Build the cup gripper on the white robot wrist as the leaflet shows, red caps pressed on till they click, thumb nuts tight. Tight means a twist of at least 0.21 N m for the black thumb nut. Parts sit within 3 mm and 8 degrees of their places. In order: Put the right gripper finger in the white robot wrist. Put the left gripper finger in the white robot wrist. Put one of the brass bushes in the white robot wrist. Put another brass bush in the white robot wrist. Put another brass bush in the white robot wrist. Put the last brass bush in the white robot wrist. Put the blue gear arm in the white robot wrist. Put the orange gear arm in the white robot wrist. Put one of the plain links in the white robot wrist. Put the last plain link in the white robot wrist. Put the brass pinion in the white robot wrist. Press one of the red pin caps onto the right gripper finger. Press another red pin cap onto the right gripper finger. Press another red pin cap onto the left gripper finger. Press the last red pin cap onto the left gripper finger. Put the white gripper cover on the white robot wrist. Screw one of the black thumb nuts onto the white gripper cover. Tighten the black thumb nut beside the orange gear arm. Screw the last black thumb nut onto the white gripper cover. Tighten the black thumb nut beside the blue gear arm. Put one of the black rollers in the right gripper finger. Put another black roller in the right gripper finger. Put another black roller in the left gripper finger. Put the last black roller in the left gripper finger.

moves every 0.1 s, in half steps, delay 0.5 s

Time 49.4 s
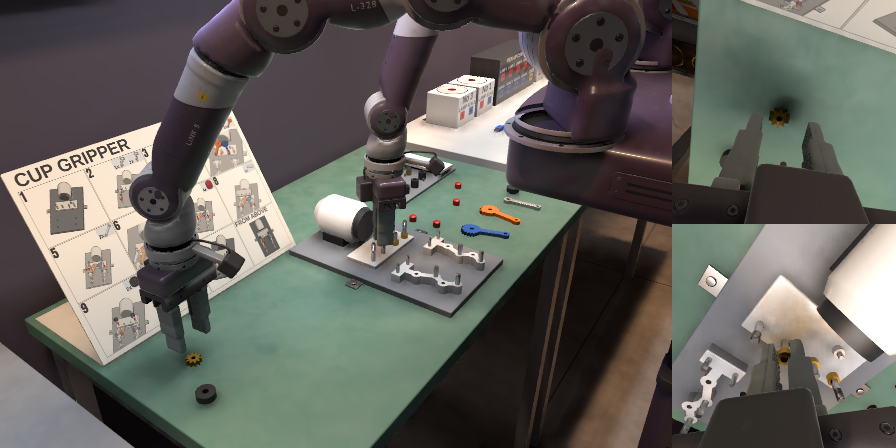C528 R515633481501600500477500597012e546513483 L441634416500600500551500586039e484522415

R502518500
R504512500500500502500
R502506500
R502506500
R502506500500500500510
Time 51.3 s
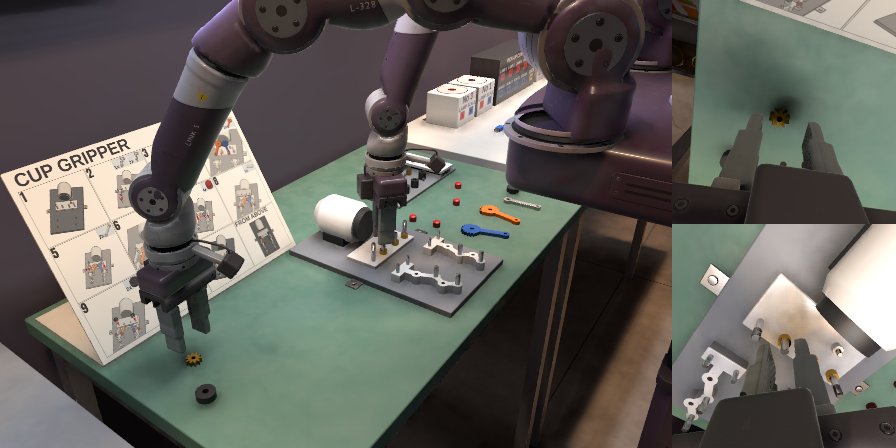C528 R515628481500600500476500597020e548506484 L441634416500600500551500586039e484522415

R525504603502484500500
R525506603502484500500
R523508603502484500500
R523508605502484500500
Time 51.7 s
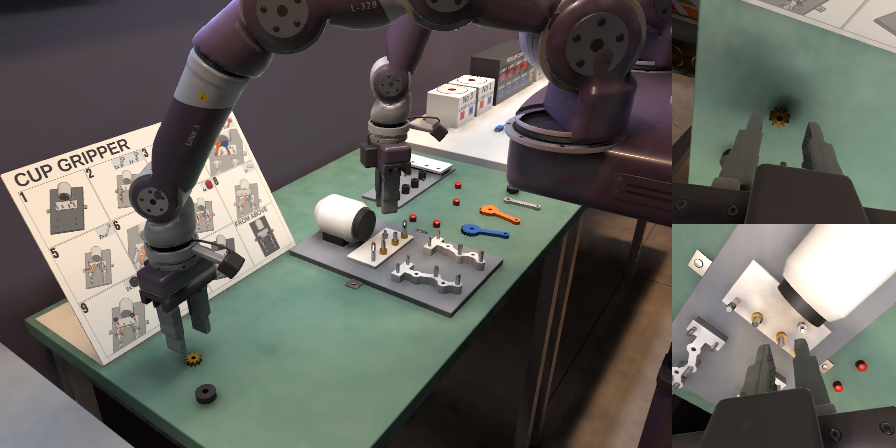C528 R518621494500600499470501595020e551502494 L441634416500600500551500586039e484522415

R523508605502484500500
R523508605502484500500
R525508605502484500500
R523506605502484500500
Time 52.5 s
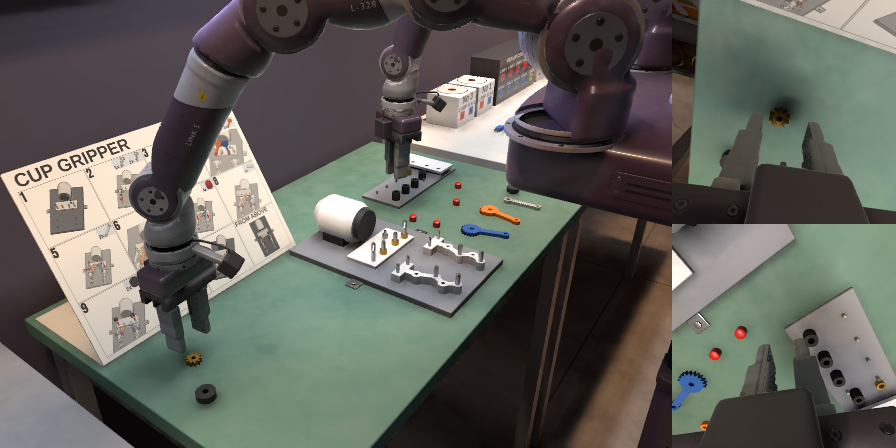C528 R527624539500600499447501585020e558507524 L441634416500600500551500586039e484522415

R517510573504490500500
R512520549502494500500
R509528526502496500500
R505520512
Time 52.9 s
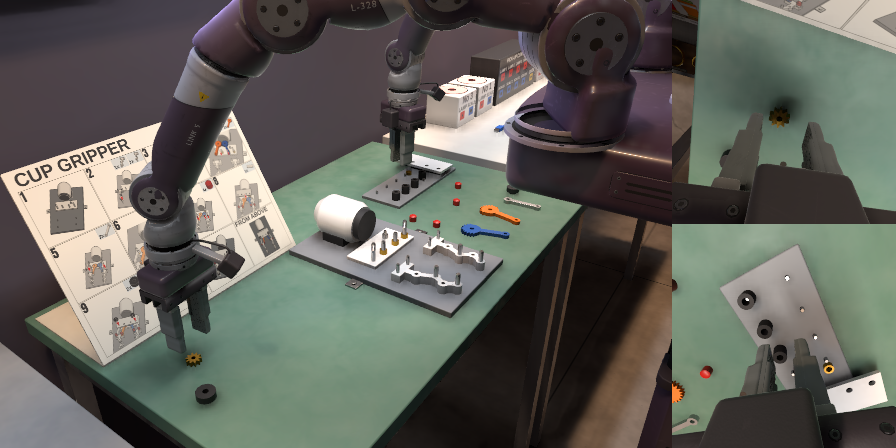C528 R531626561500600499437501578020e563513537 L441634416500600500551500586039e484522415

hold
hold
hold
R508510500
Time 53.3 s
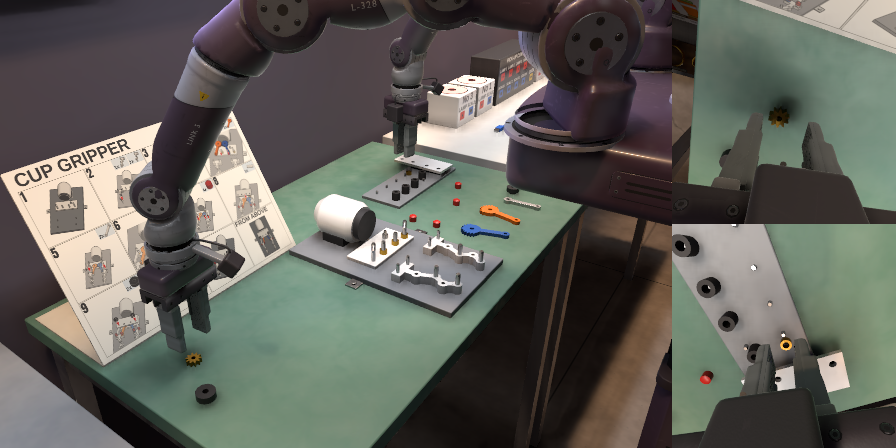C528 R534630575500600499432501573020e566520543 L441634416500600500551500586039e484522415

R516522501
R516532501
R512536501
R508530500
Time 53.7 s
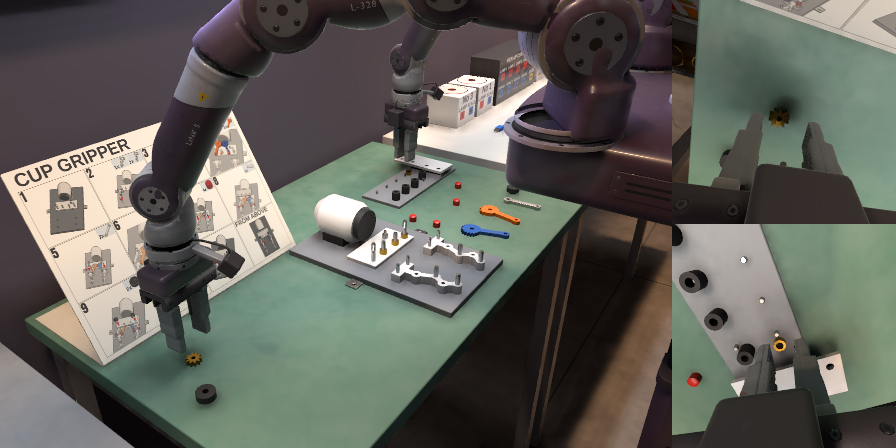C528 R534632576500600500432500573020e566521543 L441634416500600500551500586039e484522415

R504522500e494520508 Le502502502
hold
R502502500
hold
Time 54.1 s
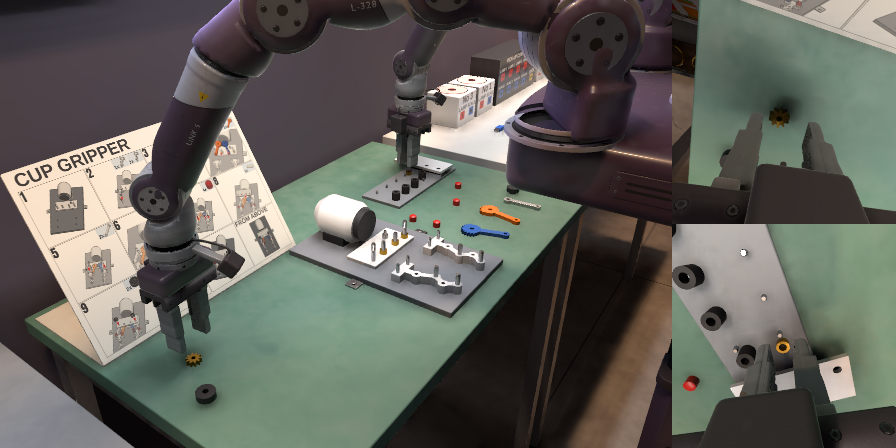C528 R536638576500600500432500573020e566526544 L441634416500600500551500586039e484522415

R502498500500500500479
hold
hold
hold
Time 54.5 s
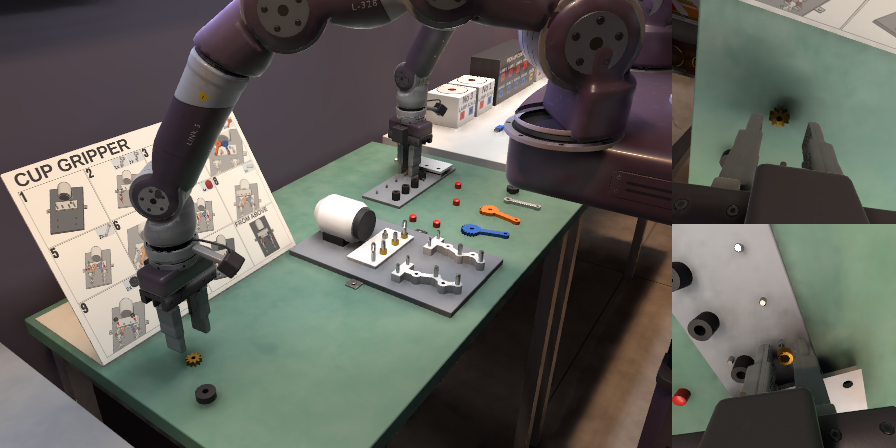C528 R537642576500600500432500573020e566528545 L441634416500600500551500586039e485522415

R504498498
hold
hold
hold
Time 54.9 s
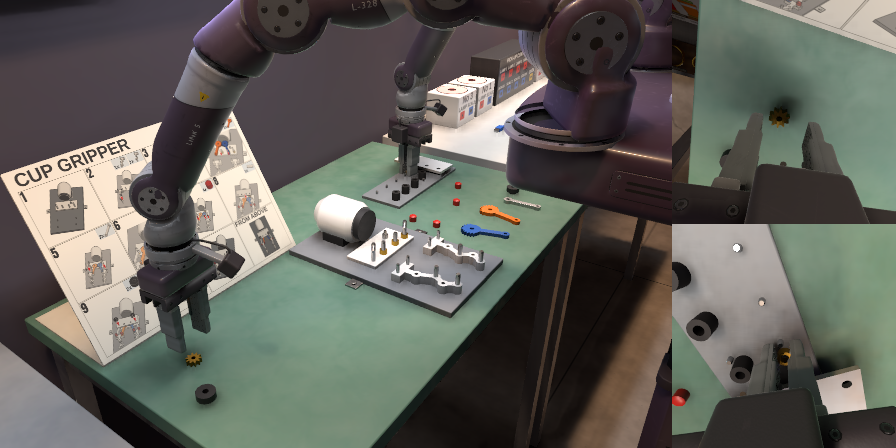C528 R537642576500600500432500573012e566529545 L441634416500600500551500586039e485522415

R502478500
R500456498
R499442484
R494444464498502500500
R487460435498506500500
R478476413500510500500
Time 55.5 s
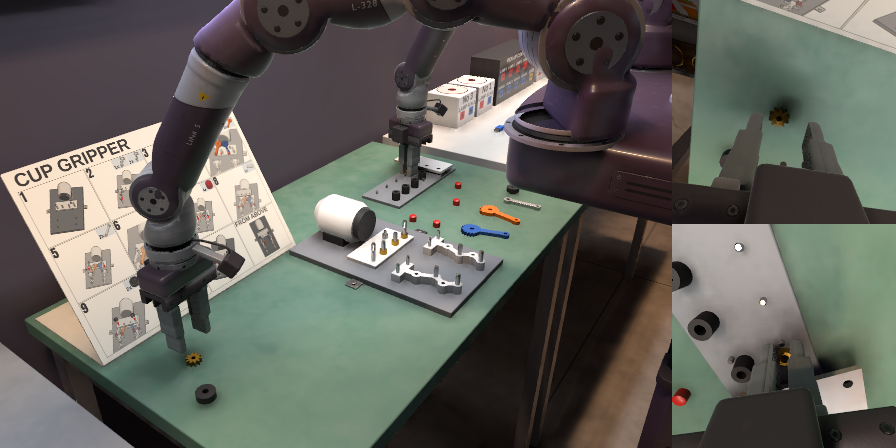C528 R537641576500600500432500573012e566527545 L441634416500600500551500586039e485522415

R475484401498510500500
R475486399498510500500
R477484399498510500500
R477484399498510500500
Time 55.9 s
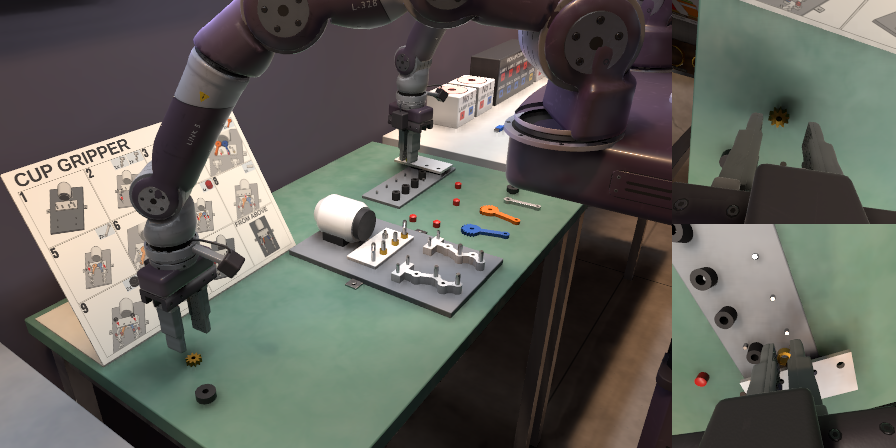C528 R535630571500600500433499574012e564515540 L441634416500600500551500586039e485522415

R477484399498508500500
R477484399498508500500
R475486399498510500500
R477486397498510500500
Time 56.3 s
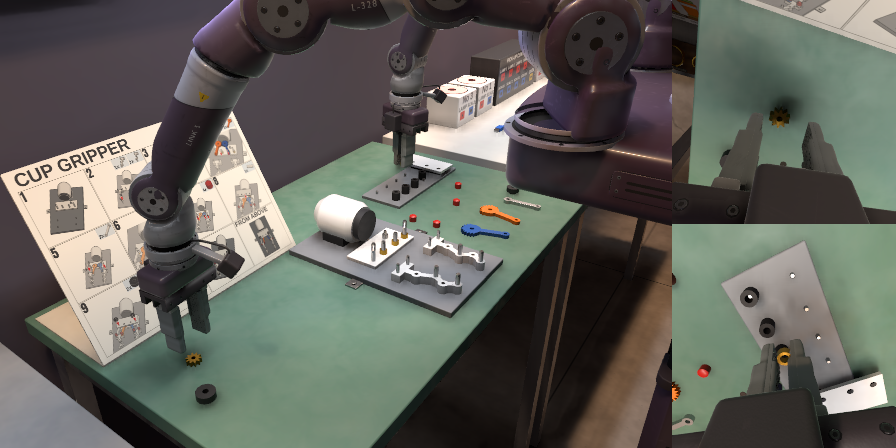C528 R530627550500600501439499579012e558507527 L441634416500600500551500586039e485522415

R477484397496510500500
R477484399496510502500
R475488399498510502500
R475492399498510500500
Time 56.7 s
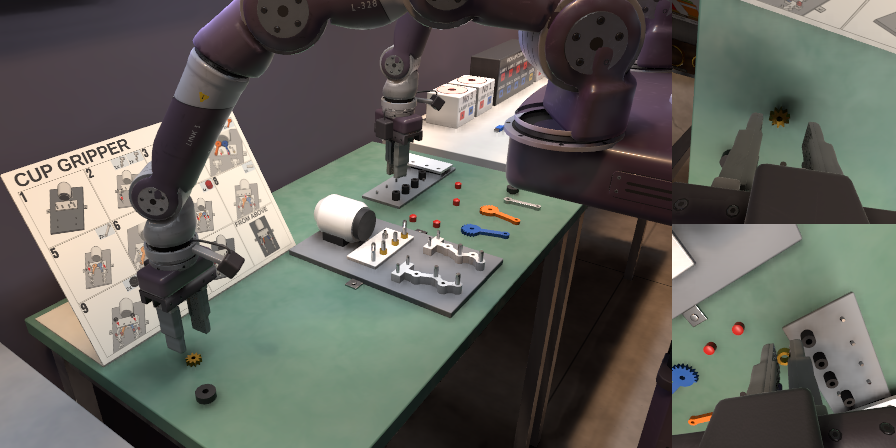C528 R524623528500600501444499583012e553503513 L441634416500600500551500586039e485522415

R475500399498510500500
R477510399498510500500
R477516405498508502500
R480520417498508502500
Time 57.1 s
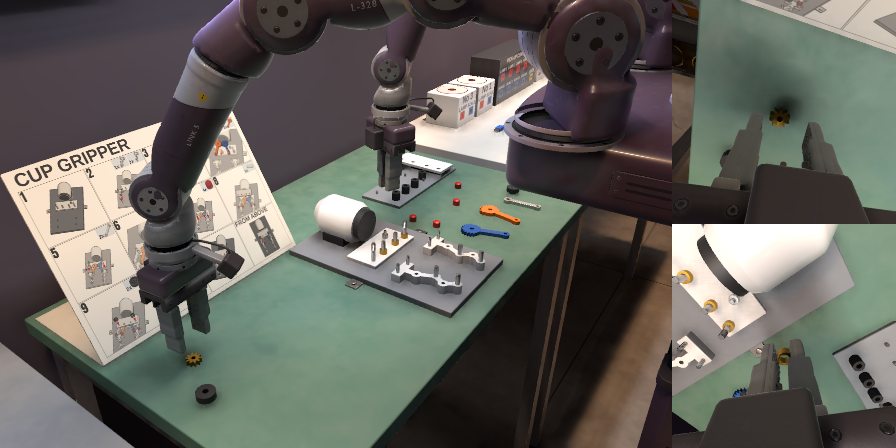C528 R519620509500600501450500587012e551500502 L441634416500600500551500586039e485522415

R489530447
R497536476
R500524492
hold
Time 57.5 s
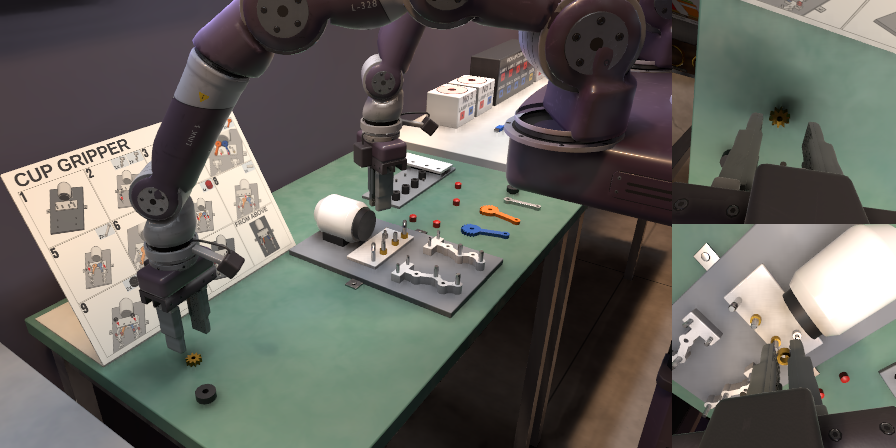C528 R513621484501600501458500591012e548504483 L441634416500600500551500586039e485522415

hold
hold
R504502500
R506508500
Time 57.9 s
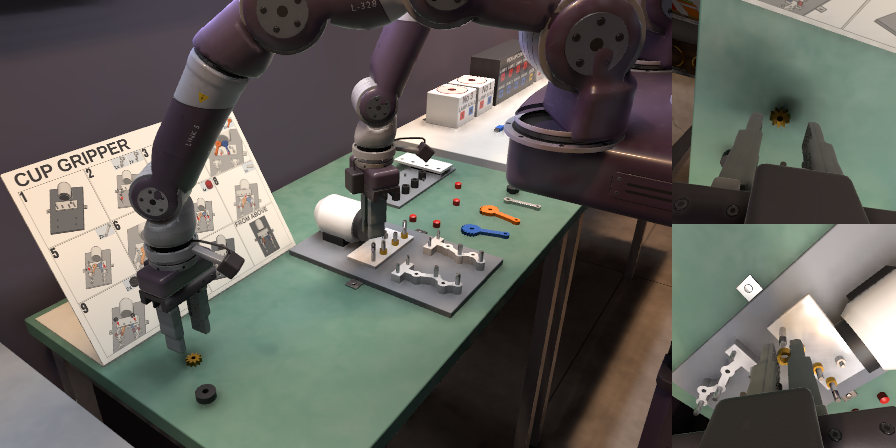C528 R510628474500600500460500592012e546510479 L441634416500600500551500586039e485522415

R504508500
R504504500
R502504500
R502506500
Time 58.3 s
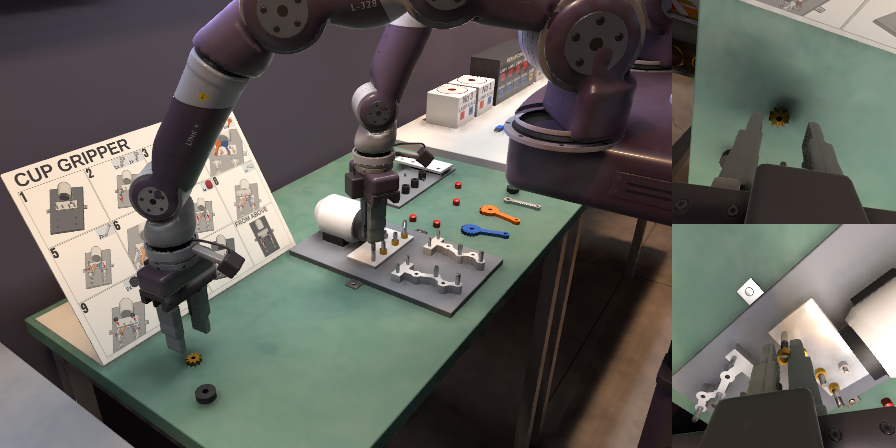C528 R510628474500600500460500592012e546510479 L441634416500600500551500586039e485522415

hold
R504500500
hold
hold
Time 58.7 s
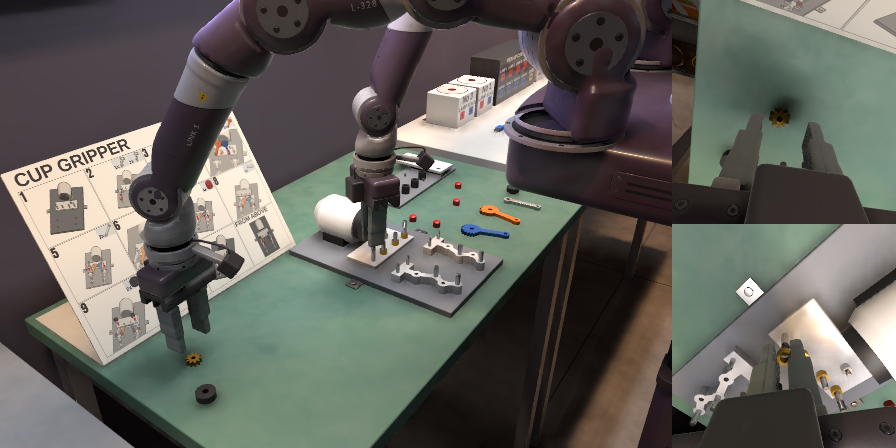C528 R511630474500600500460500592012e545512478 L441634416500600500551500586039e485522415

hold
hold
hold
R506498502
hold
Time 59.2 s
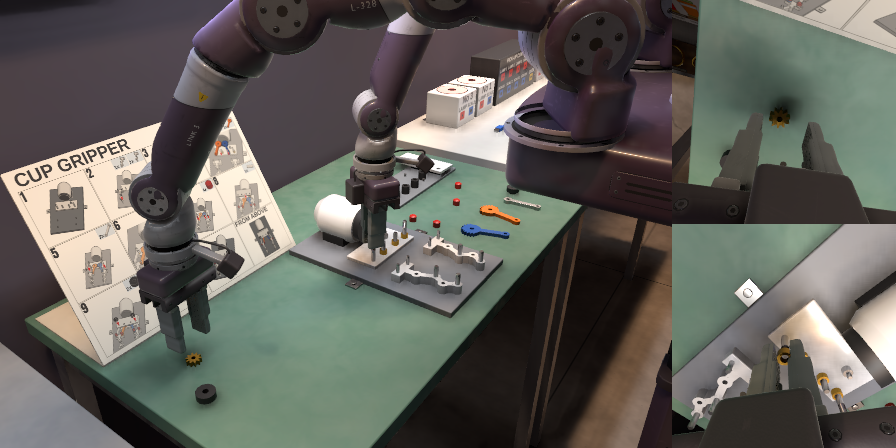C528 R510631474500600500460500592012e545512478 L441634416500600500551500586039e485522415

R504498500
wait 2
R504504500
R504510500
R504516500
R504518500
R504518500
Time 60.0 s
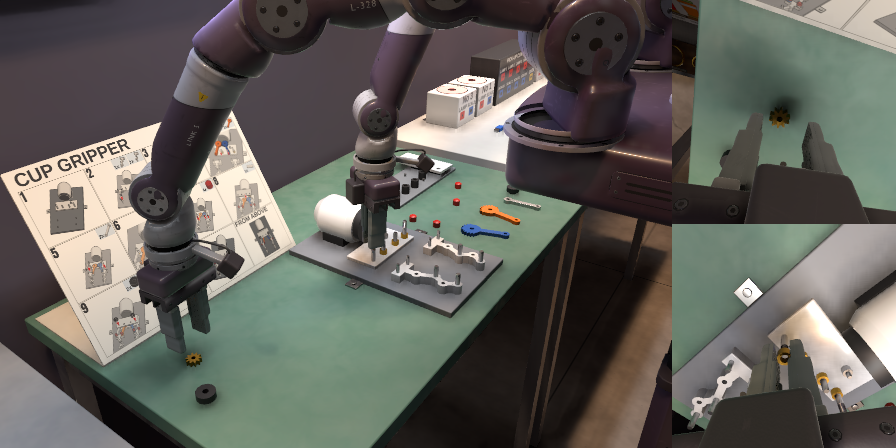C528 R510631474500600500460500592012e545512479 L441634416500600500551500586039e485522415

R504524500
R504528500
R506514500
R506508500
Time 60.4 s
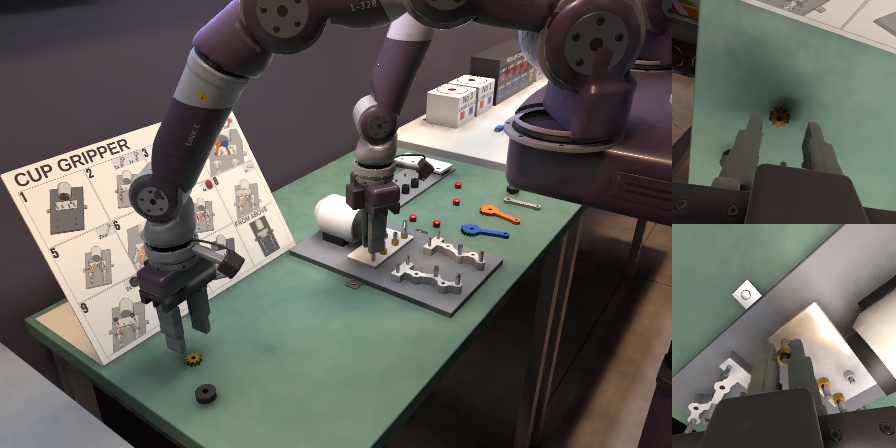C528 R510633474500600500460500592012e545515478 L441634416500600500551500586039e485522415

R504506500500500500510
R504504500500500500508
hold
hold
